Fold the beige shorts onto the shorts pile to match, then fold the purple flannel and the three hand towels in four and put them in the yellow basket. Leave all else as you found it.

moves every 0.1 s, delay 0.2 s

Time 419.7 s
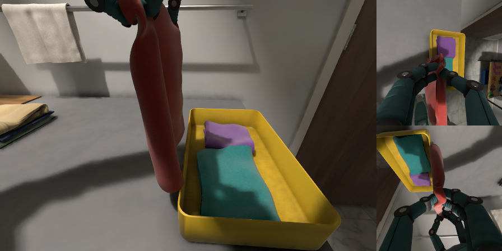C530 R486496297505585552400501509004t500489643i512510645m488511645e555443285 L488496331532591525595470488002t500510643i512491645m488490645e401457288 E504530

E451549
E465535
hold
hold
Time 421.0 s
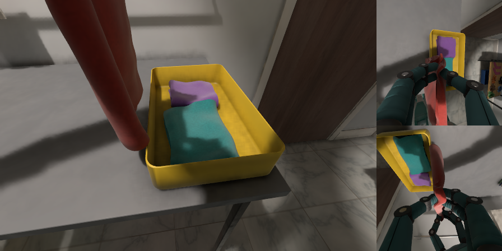C542 R472492295494585552401501488004t500489643i512510645m488511645e543439297 L467492328526591531595470508002t500510643i512491645m488490645e392453268 E492542

R502513498498500500500 L502513498498500503500
R503516499497499500500 L505515498498500503500
R506515500496499499500 L507515499497500503500
R508512500496500499500 L510512500497499503500
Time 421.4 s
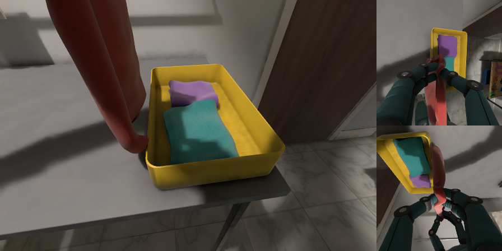C542 R473495294494586550401500488004t500489643i512510645m488511645e543441298 L468496327524592529596472509002t500510643i512491646m488490645e393454269 E492542

R513509501497500499500 L514508501498499503500
R518506502497500499500 L519506502498500502500
R522504503497501498500 L523504503
R523504504497501498500 L524504503499500501500
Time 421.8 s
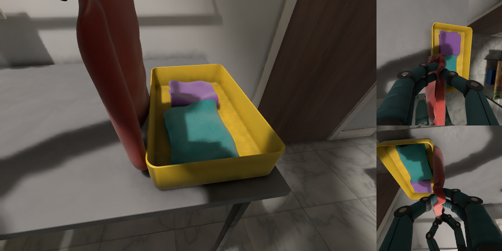C542 R477501294495589546401501487004t500489643i512510645m488511645e547445299 L472501327520594526597477510002t500510643i512491646m488490646e398456273 E492542

R523504504497500498500 L523505503498500502500
R522505503496500498500 L522506503498500502500
R521506503496501498500 L521507503498500502500
R520508503495501498500 L519508503497500502500
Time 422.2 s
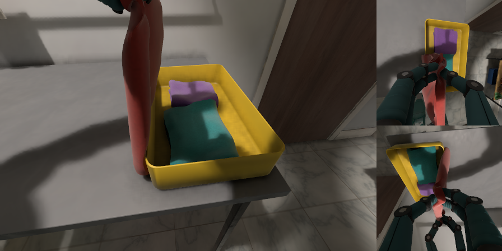C542 R485503295497591542401503488004t500489643i512510645m488511645e557447300 L481503328518595524597479511002t500510643i512491646m488490646e407456278 E492542

R519510503495500498500 L519510503497500502500
R518511503495500498500 L519511503498500502500
R518511503495500497500 L519511503498500502500
R518511503495501498500 L518511503497500502500
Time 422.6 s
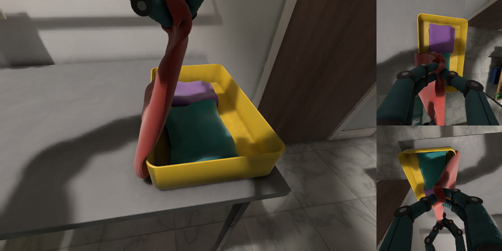C542 R495506296500593535401505488004t500489643i512510645m488511645e566449300 L490506329515597520598482512002t500510643i512490646m488490646e417457282 E492542

R518512503495501498500 L518513503497500501500
R518513503496500498500 L518513503498500500500
R517513502496500499500 L517513502498500500500
R516513502495500499500 L516513502498500500500
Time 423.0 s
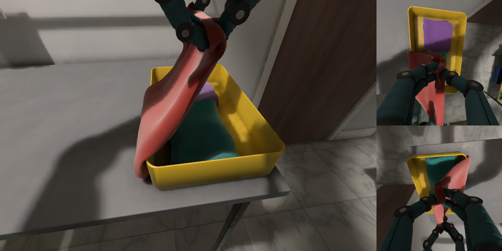C542 R504512298504596527401507488004t500489643i512510645m488511645e574453300 L499512331512598515598486512002t500509643i512490646m488489646e427459285 E492542

R516514503495500498500 L516514502497501499500
R516515503496501498500 L516515502497501499500
R515515502496501499500 L516515502498500500500
R514515502496500499500m500493498 L515515502498500500500
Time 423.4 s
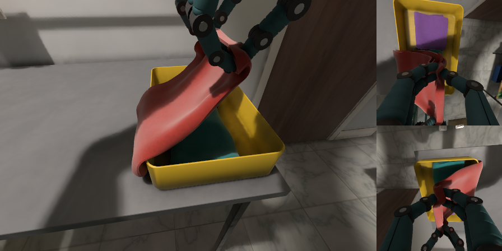C542 R511518299506598521401508487004t500489643i512510645m488511645e581457298 L507518332513599511598486512002t500509643i512490646m488489646e436463286 E492542

R513517502496500498500e510505497 L514517502498500499500
R513518503497500497500 L513518503498500499500
R512518503497500498500 L511517503498500500500
R511518502497500498500m500493497 L511517502497500500500
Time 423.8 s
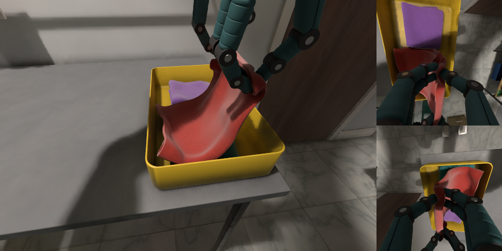C542 R518525299508599514401510488004t500489643i512510645m488510645e587460297 L513526333513599507598486513002t500509643i512491646m488489646e444467286 E492542

R509516501498501498500 L510517501
R507514501498501498500 L507515501499500499500
R505511501 L504511501499500500500
R503508501 L503507501499500500500
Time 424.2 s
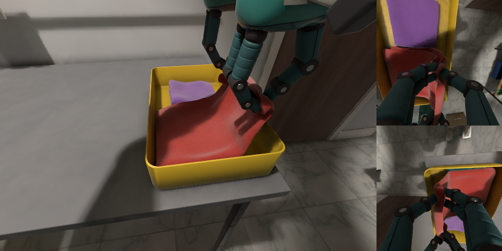C542 R522533300511599510402513488004t500489643i512510645m488510645e590464296 L518533333514599503598486513002t500509643i512491646m488489646e452471285 E492542

R502504500500500499500 L502503500
L500501500
R499500500
hold
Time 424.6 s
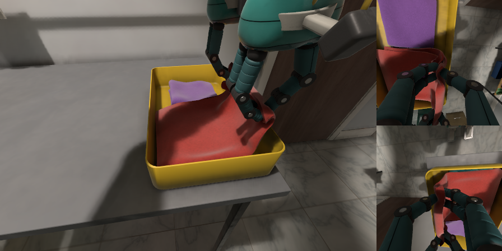C542 R524537300513599509402514488004t500489643i512510645m488510645e590466296 L520537334514599502598486513002t500509643i512491646m488489646e454473284 E492542

hold
hold
R498500499500500501500 L498500500500500501500
R495500499 L495500499
R492500499499499502500 L491500499499500502500
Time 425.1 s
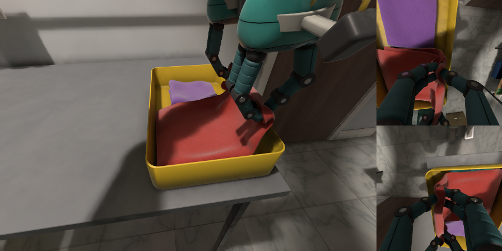C542 R524537300513599509402514488004t500489643i512510645m488510645e590466296 L520537334514599502598486513002t500509643i512491646m488489646e454473284 E492542

R488501499498499503500 L488501498499500503500
R486501498498500503500 L487501497499500503500
R486501498499500503500 L485501497499500504500
R485502498499500504500 L485502498499500504500
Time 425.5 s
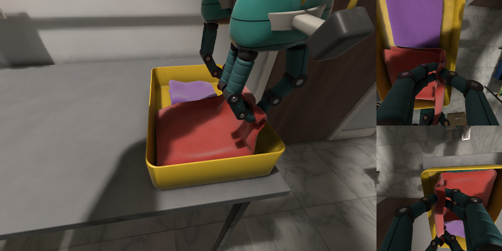C542 R520537300510599508401511487004t500489643i512510645m488510645e588467296 L516537333511599501598489513002t500509643i512491646m488489646e452473285 E492542

R485503498499500504500 L486503498500500504500
R485504498499500504500 L485504498500500504500
R485505498500500504500 L485505497499500504500t500491496
R486506498500500504500 L486507497499500504500
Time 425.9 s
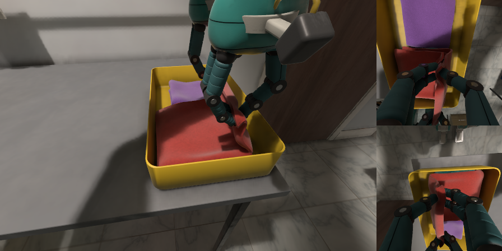C542 R515538299506600506401506487004t500489643i512510645m488510645e585469298 L510538332506600500599494513002t500509643i512491646m488489646e448472285 E492542

R486507498499500505500 L486508498499500504500
R486508498499500504500 L486508498499500504500
R486509499500500504500 L487507499499500504500m500509496
R487509499499500505500 L487508499499500505500
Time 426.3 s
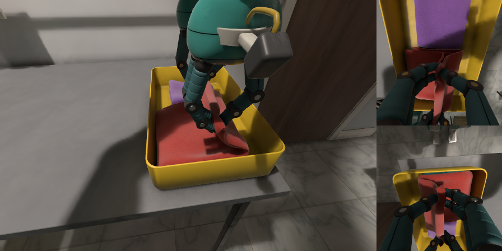C542 R507540298499600505401499487004t500489643i512510645m488510645e582472298 L503541331499600500599501513002t500509643i512490646m488489646e445473286 E492542

R489509498499500505500 L487509498500500505500
R489510498499499505500 L489510498500500505500
R488510498499499505500 L489510499499500505500
R488510498499500505500 L488510498499500505500
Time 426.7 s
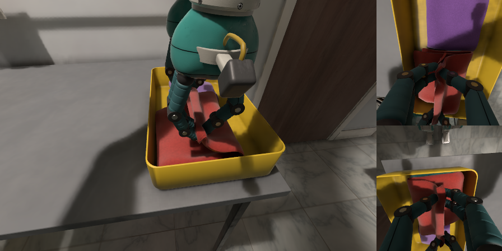C542 R501544297492600504401493487004t500489643i512510645m488510645e580477298 L497544330493600499599508513002t500509643i512490646m488489646e443474285 E492542

R488510498499500505500 L488510499499500505500
R489509499499500504500 L489509499499500504500
R491508499499500504500 L491508499500500503500
R493506499 L493506499500500503500
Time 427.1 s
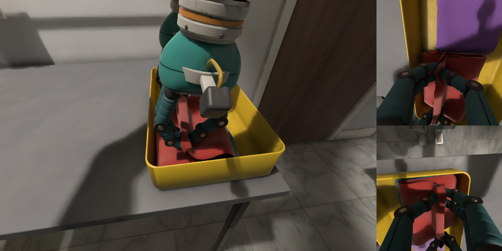C542 R496548297486599502402486487004t500490643i512511645m488510645e579481298 L492548329486599498598514513002t500509643i512490646m488489646e443476285 E492542

R495504499500500502500 L496504499
L498502499
L499501500500500501500
hold
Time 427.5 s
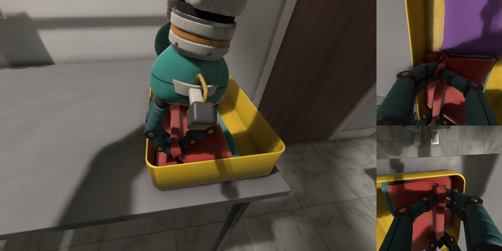C542 R492552296481598501403481487003t500490643i512511645m488510645e578484298 L488552329481598497597519513002t500509643i512490646m488489646e443477285 E492542

hold
R500499500 L499498500
R500498500t500504499i500496499m500497499 L499497500t500495499i500505498m500505498
R499497500t500494501i500505500m500506500e498494502 L499496500500501499500t500507501i500495500m500495500
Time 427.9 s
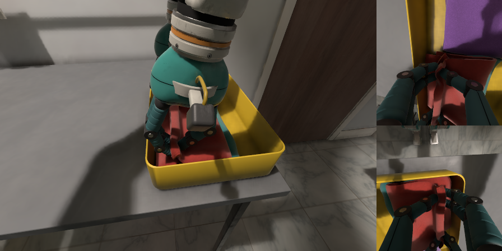C542 R492552296480598501403480487003t500490643i512511645m488510645e578484298 L488552329480598497597520513002t500509643i512490646m488489646e443477285 E492542

R499497500t500492502i500507501m500508501e498494502 L499496499t500508502i500494500
R498494500t500485502i500513501m500514501e497496501 L498493499t500517502i500485501m500487501
R497491500t500492502i500507501m500507501 L497491499t500508502i500493501m500494501
R496489499t500490501i500509501m500509501 L496490500t500511501i500490501m500490501
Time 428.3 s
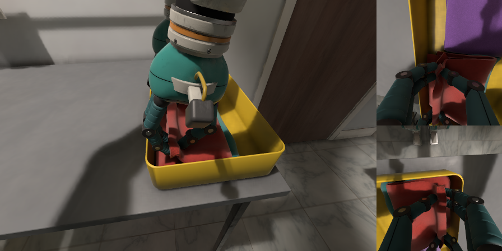C542 R492551296480598501403481487011t500486644i512514645m488514645e578483298 L487550329481598497597519512009t500513644i512487646m488486646e441476285 E492542

R496490499500500499500t500496500i500504500m500504500 L496490500t500503500i500497500m500496500
R497490500t500496500i500505500m500505500 L497490500501500499500t500505500i500495500m500494500
R498489500501500498500t500497500i500504500 L498489500502500498500m500497500
R499486499503501497500 L498485500502500496500t500503500i500497500m500497500
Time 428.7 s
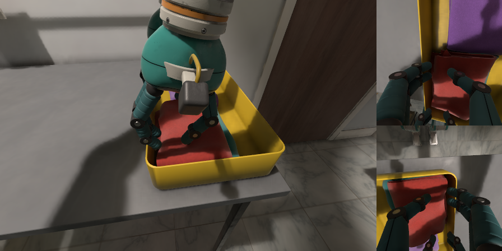C542 R491547296480598501403481487030t500475646i512523647m488523647e576481299 L486547329481598497597519512029t500524646i512478647m488478647e439473286 E492542

R499482499504501496500t500497500m500502500 L497481499502500494500t500503500i500497500m500497500
R499478500505499495500 L497478500503501493500t500502500
R500477500506498495500i500502500m500502500 L499477501503502493500t500502500i500497500m500498500
R504478501506496495500t500499500 L501478501503503493500
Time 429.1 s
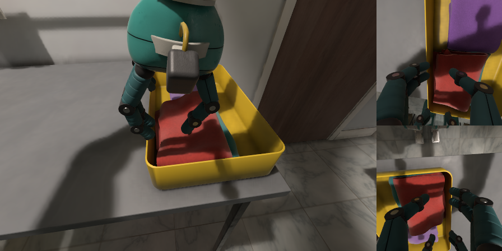C542 R490540296485599505402485487038t500472645i512527647m488527646e573476300 L485540329487599501598513513038t500528646i512474647m488473647e432470285 E492542

R508479502506494495500t500499500i500502500m500502500 L502479502503504494500m500498500
R513479505506493495500t500499500 L503479503503505495500t500501500m500499500
R517480506506492496500t500499500i500501500 L505481504503506495500t500501500i500499500m500499500
R518483506506493496500t500499500i500501500m500501500 L506484505503505495500m500499500
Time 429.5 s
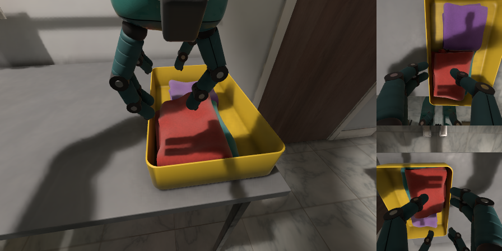C542 R491531296491599513402493481041t500470645i512529647m488528646e570468301 L485531329497600505600503509042t500530646i512471647m488471647e425465284 E492542

R518487505505495496500 L506486505503504496500
R514490504504496497500 L505490505502503497500
R510493503502497498500 L504493503501502498500
R506497502 L502497501
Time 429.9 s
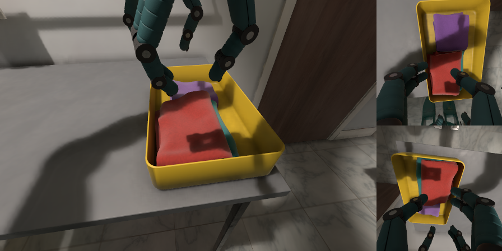C542 R500522299496598522405503470044t500469645i512530647m488530647e575461300 L488522331505599511600495501044t500531646i512470647m488470647e423462284 E492542

hold
hold
hold
hold
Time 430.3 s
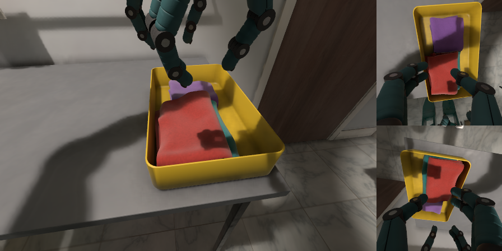C542 R503521300497597523406505467044t500469645i512530647m488530647e578459300 L489520332507599512600493499044t500531646i512470647m488470647e423462284 E492542

hold
B501502500
B501504500
B502507500
B503510500
B504513500
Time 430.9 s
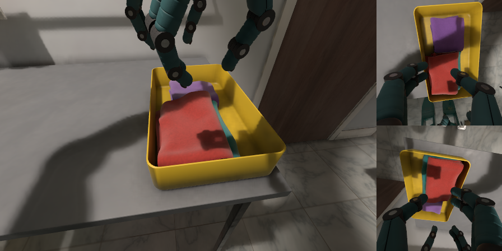C542 R503521300497597523406505467044t500469645i512530647m488530647e578459300 L489520332507599512600493499044t500531646i512470647m488470647e423462284 E492542

B505515500
B506518500
B507521500
B508523500
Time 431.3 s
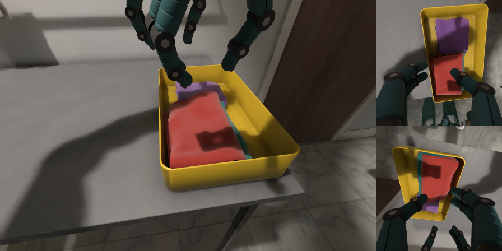C542 R503521300497597523406505467044t500469645i512530647m488530647e578459300 L489520332507599512600493499044t500531646i512470647m488470647e423462284 E492542

B509525500
B509527500
L500500501 B509529500
B510531500
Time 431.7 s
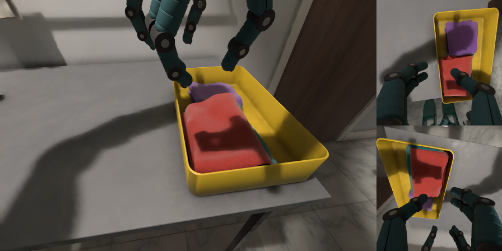C542 R503521300497597523406505467044t500469645i512530647m488530647e578459300 L489520332507599512600493499044t500531646i512470647m488470647e423462284 E492542

B511533500
B511535500
B512536500
B512536500
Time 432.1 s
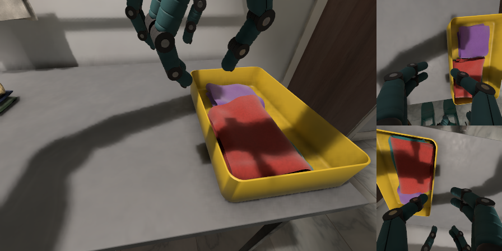C542 R503521300497597523406505467044t500469645i512530647m488530647e578459300 L489520332507599512600493499044t500531646i512470647m488470647e423462284 E492542

B512537500
B512538500
B513539500
B513539500
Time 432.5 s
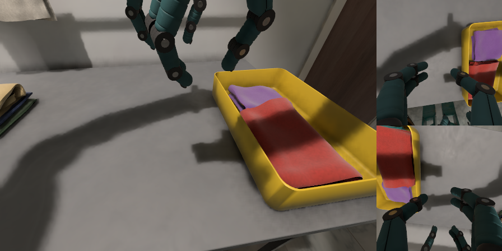C542 R503521300497597523406505467044t500469645i512530647m488530647e578459300 L489520332507599511600493499044t500531646i512470647m488470647e423462284 E492542

B513538500
B513538500
B512538500
B512538500
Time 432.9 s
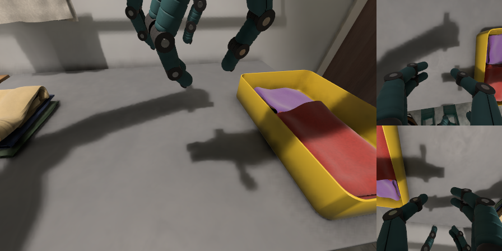C542 R503521300497597523406505467044t500469645i512530647m488530647e576459300 L489520332507599511600493499044t500531646i512470647m488470647e421462284 E492542

B512537500
B512535500
B511534500
B511533500
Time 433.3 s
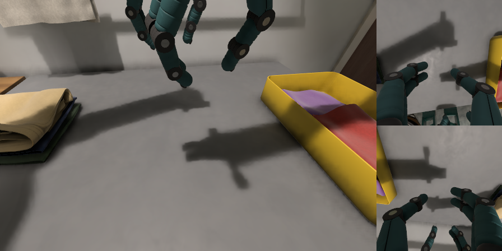C542 R503521300497597523406505467044t500469645i512530647m488530647e578459300 L489520332507599512600493499044t500531646i512470647m488470647e423462284 E492542

B510531500
B510529500
B509528500
B508526500
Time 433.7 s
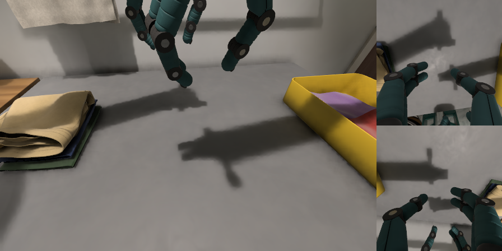C542 R503521300497597523406505467044t500469645i512530647m488530647e576459300 L489520332507599512600493499044t500531646i512470647m488470647e421462284 E492542

B508523500
B507520500
B506518500
B505515500
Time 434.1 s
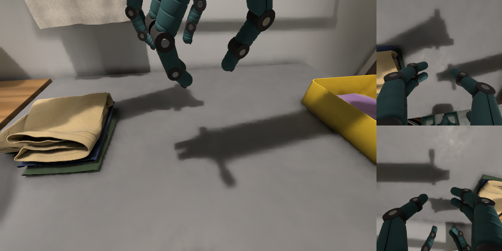C542 R503521300497597523406505467044t500469645i512530647m488530647e578459300 L489520332507599512600493499044t500531646i512470647m488470647e423462284 E492542

B504513500
B503510500
B502507500
B501504500
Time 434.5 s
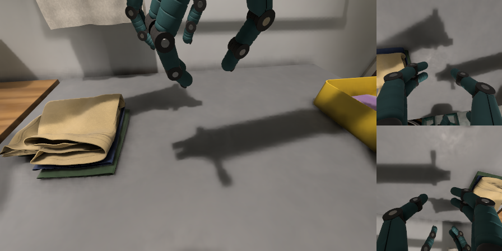C542 R503521300497597523406505467044t500469645i512530647m488530647e578459300 L489520332507599511600493499044t500531646i512470647m488470647e423462284 E492542

hold
hold
hold
E507489
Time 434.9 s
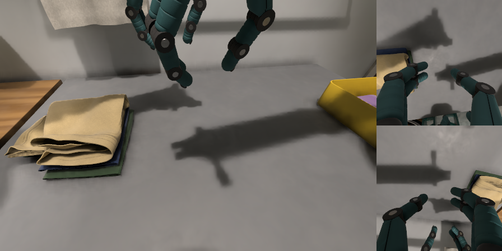C542 R503521300497597523406505467044t500469645i512530647m488530647e578459300 L489520332507599511600493499044t500531646i512470647m488470647e423462284 E492542

E522464
E540433
E555409
E558403
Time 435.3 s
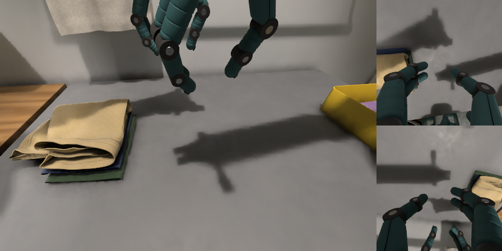C539 R505522299498597523405505470044t500469645i512530647m488530647e580460297 L492521332508599511600493496044t500531646i512470647m488470647e425463286 E494539

E549418
E531449
hold
hold
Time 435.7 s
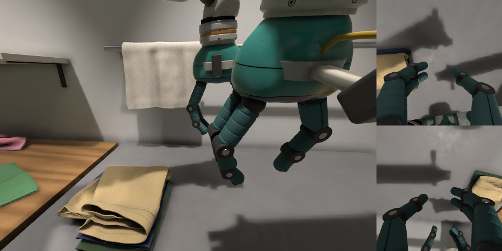C520 R518528295502597523401505490044t500469645i512530647m488530647e591467277 L513528330510599509597493475044t500531646i512470647m488470647e437469298 E506519

hold
hold
hold
hold
R500498502500498499500t500499500i500501500m500501500 L497497502501502500500t500501500i500499500
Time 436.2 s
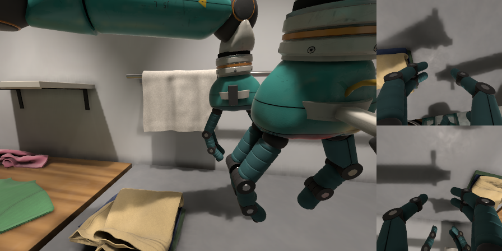C512 R523531294504597523400505498044t500469645i512530647m488530647e595469270 L521530329510599509595493468044t500531646i512470647m488470647e443472303 E510512

R501495505501496499500 L493494504502504501500
R501491508502494499500 L489490507503507502500
R502488511502492498500t500499500i500501500m500501500 L486487509504510502500t500501500i500499500m500499500
R502486514502490497500 L483483511505511502500
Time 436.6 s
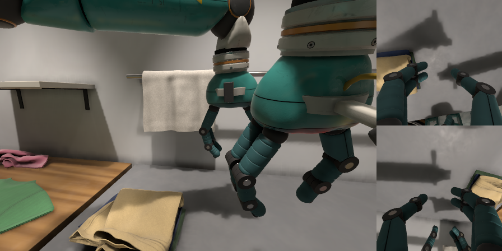C512 R524529295504597524400506494045t500468645i512530647m488531647e595469270 L518528330510599510593495464045t500532646i512470647m488470647e441471303 E510512

R502485516503489497500t500499500i500501500m500501500 L481482513506513502500t500501500i500499500m500498500
R501484517503488497500 L481481513506514502500
R501483518503488496500t500499500i500501500m500501500 L481481513506513503500t500501500i500499500
R500483519503488496500 L481481513506513503500
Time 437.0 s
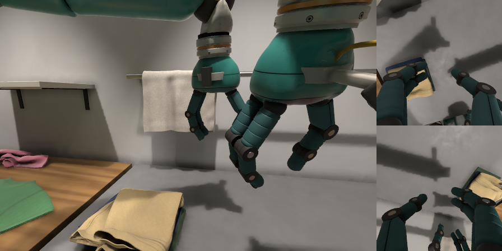C512 R524523302504596528403511479047t500468645i512531647m488531646e595465269 L511521335509598517585501447046t500532646i512469647m488469647e435467303 E510512

R500483520503488497500t500499500i500501500m500501500 L481481513505513503500t500501500i500499500
R499483520503488497500 L481481514505513503500
R499482520503489497500t500499500i500501500m500501500 L481482514506514503500t500501500i500499500m500499500
R499481521503488496500 L481483513506514503500
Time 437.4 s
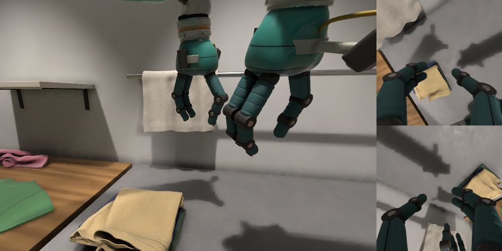C512 R525515310503594533409517462048t500467645i512532647m488532646e594461269 L502512341509597523572510431048t500533646i512468647m488468647e428462302 E510512

R499482521503488496500 L481483513506513503500
R498481522504488496500 L481482514506512504500
R498480523504488495500 L482481514506512505500
R496480523504488495500 L482480513506512505500
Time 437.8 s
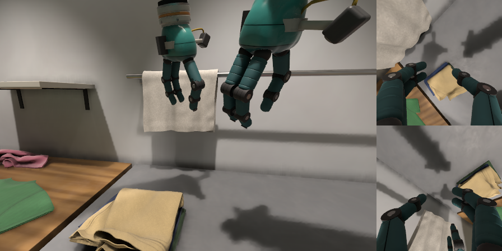C512 R524507320502593538419524447049t500466645i512532647m488532646e592458270 L494505347510595530556520419049t500534646i512468647m488467647e420458300 E510512

R494480524504488495500 L480481514506512506500
R493480525504487494500 L480482514506512506500
R492479526504487494500 L482482513506512506500
R492479527504488495500 L483482514507512506500
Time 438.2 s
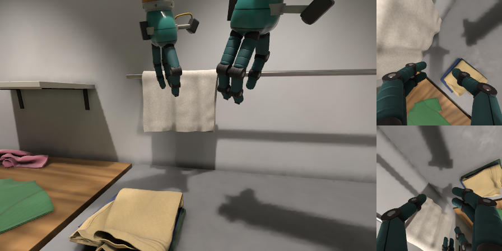C512 R522499329502590543431532435049t500466645i512532647m488533646e588454271 L486497353509593536540530413049t500534646i512468647m488467647e415455298 E510512

R491479528504488495500 L483483515507512506500
R492481529504488494500e480490505 L482483516506512505500
R492482531504487494500 L482483516506513505500
R492483531504487495500 L483484517506512506500
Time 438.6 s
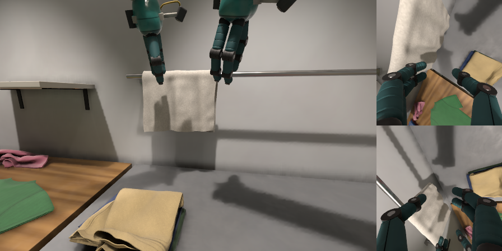C512 R518488343501588548450542424049t500466645i512533647m488533646e580451274 L477488360508589545517543411049t500534646i512468647m488467647e411452296 E510512

R492484531504488495500 L486485519506511506500
R493485533504490495500 L487486523505510505500
R494487535504492496500 L487487526505508504500
R495490533504494496500 L490489526504506503500
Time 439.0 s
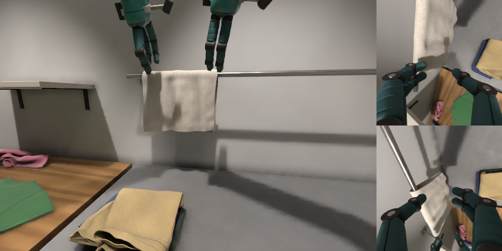C512 R515481357498585552468549419049t500466645i512533647m488533646e570448276 L470481369510586551497551414049t500534646i512468647m488467647e408450295 E510512

R495492530504495497500 L492491525503505503500
R497493523503496497500 L495493520503504503500
R499496516502497498500 L496496513502503502500
R499497508 L498498506
